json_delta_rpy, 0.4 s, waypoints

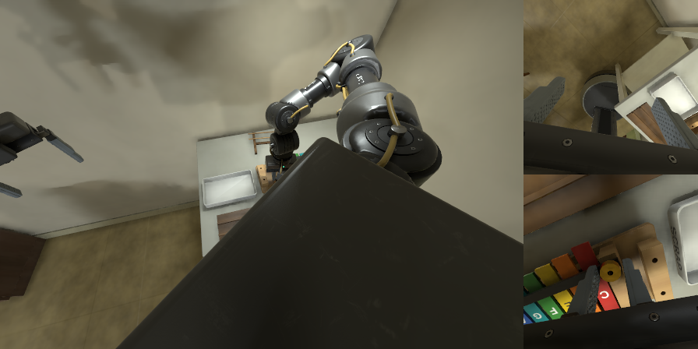R 295 -386 81, 0 0 -100, 68 73 0, 31. L 589 102 373, 0 0 -100, 0 -100 0, 110. Base. Head -49 57. Camera 96 -53 694, 36 -41 -84, -75 -66 0

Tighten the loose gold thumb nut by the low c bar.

{"right": {"position": {"x": 0.1, "y": -0.6, "z": -0.4}, "rotation": {"roll": 0.0, "pitch": 0.0, "yaw": 0.1}, "grip": 0.17}, "left": {"position": {"x": 0.0, "y": -0.1, "z": 0.1}}, "base": {"forward": -0.1, "left": 0.0, "turn_left": 0.0}, "head": {"pan": 0.1, "tilt": 0.0}}
